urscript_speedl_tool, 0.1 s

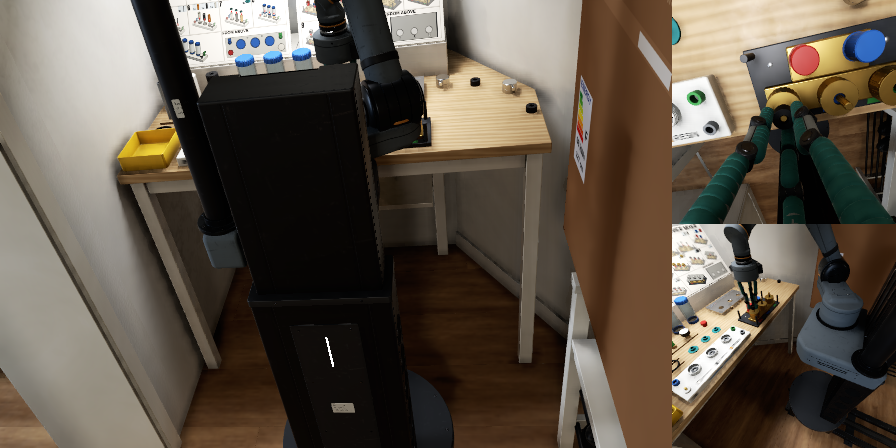R -84 712 1402, 0 100 0, 91 0 42, 26. Base. Camera 1632, -9 60 79, 99 15 0

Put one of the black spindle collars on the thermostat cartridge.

speedl(in_tool([-0.002, -0.004, 0.023, 0.00, 0.00, 0.00]), a=5)
rq_move(211)
set_base([0.000, 0.000, 0.00])
